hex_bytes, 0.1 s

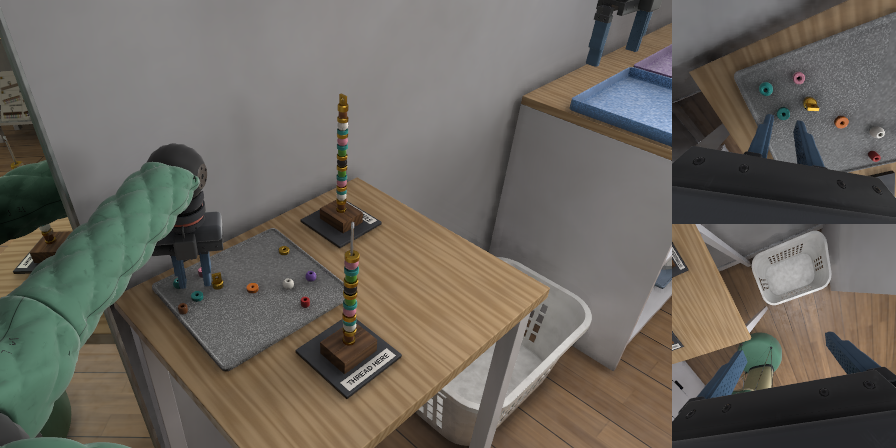R 481 349 972, 0 100 0, 80 0 60, 110. L -234 660 728, 0 100 -1, 99 1 15, 29. Base. Camera 712, 1 60 80, 100 -1 0

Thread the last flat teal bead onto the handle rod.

8008008008008008000007FE7F9824800800800BBE800800800
